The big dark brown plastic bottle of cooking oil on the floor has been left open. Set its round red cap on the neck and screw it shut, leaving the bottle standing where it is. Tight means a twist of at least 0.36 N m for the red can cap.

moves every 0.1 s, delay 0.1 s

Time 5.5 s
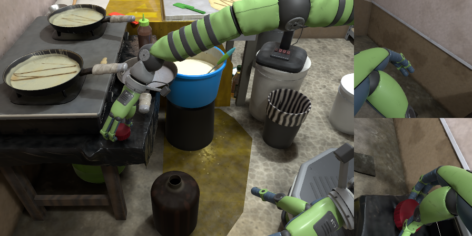C542 R457657413477596514440498420060t515504646i523579644m506579644e568563422 L530619316430558542555505584118t515527641i523390644m506390644e598499301

R513487496499500506500
R508493498500500503500
hold
hold
hold
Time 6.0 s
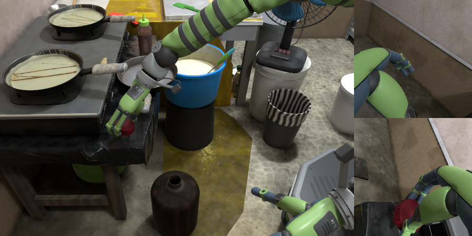C542 R461651411469594514441492420060t515504646i523579644m506579644e571548421 L530619316430558542554505584118t515527641i523390644m506390644e598499301

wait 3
R501498501
hold
hold
R516501500498497502500
R532503499497494503500e504474515
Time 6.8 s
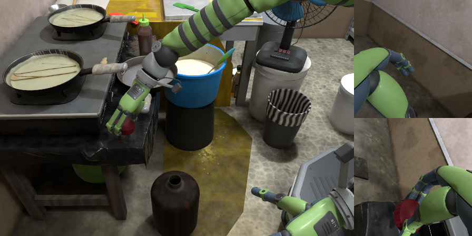C542 R461651411469594514441492420060t515504646i523579644m506579644e571548421 L530619316430558542555505584118t515527641i523390644m506390644e598499301

R551505498495490504500e508465512
R563508497495487505500e510465510
R571515497495485506500e508473510
R572523497496482505500e504486511
R562539497499480503500e497510497
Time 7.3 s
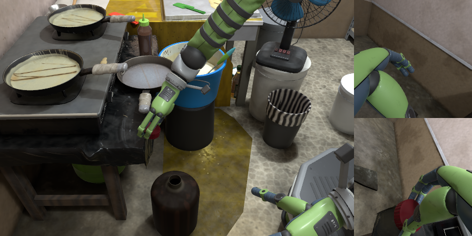C542 R484655410461592502455483412060t515504646i523579644m506579644e574535426 L530619316430557542555505584118t515527641i523390644m506390644e598499301

R547555498502479500500e491537476
R530569498507479497500e488557468
R516575498510480495500e488569473
R506577499514481493500e491574479
R500577499517482491500e495578481
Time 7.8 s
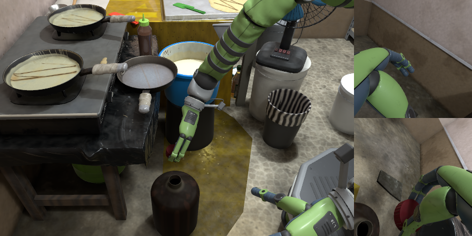C542 R500681408463593497483490402060t515504646i523579644m506579644e571548419 L530619316430558542554505584118t515527641i523390644m506390644e598499301

R497568498518484491500e500570486
R496556497517488491500e503563489
R496541498513492493500e505551492
R497529499510494495500e506541492
R499517499
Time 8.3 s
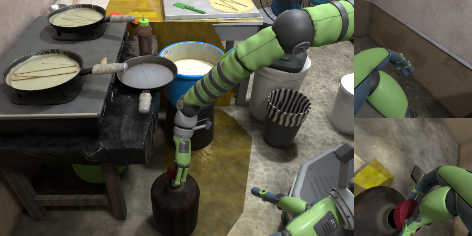C542 R499707408475596512503514401060t515504646i523579644m506579644e570577414 L530619316430558542554505584118t515527641i523390644m506390644e598499301

R500507499503498499500
hold
hold
R500499500500500501500
hold
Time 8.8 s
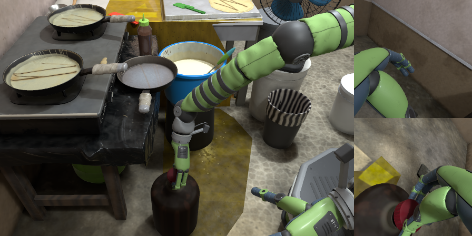C542 R499710408476596516506518402060t515504646i523579644m506579644e571583412 L530619316430558542554505584118t515527641i523390644m506390644e598499301

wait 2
R500499500
R500501499
R500504499
R500506499
R500506499
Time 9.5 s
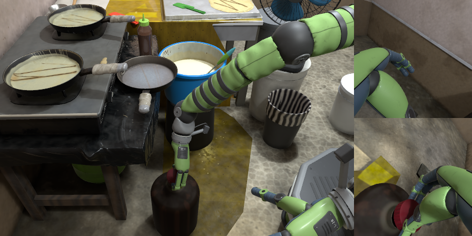C542 R498711408476596516506518402060t515504646i523579644m506579644e572585412 L530619316430558542555505584118t515527641i523390644m506390644e598499301

R501506500
R501506500
R501506501
hold
R500502503499500500500t501511502m500495499
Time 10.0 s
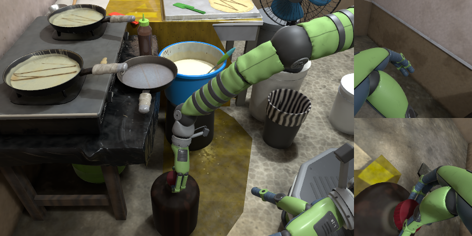C542 R498713408476596516506518402060t515504646i523579644m506579644e572587413 L530619316430558542555505584118t515527641i523390644m506390644e598499301

R500501504497500500500
R500502505494500500500
R500502505490500500500
R500502505489500499500
R500503504490500499500
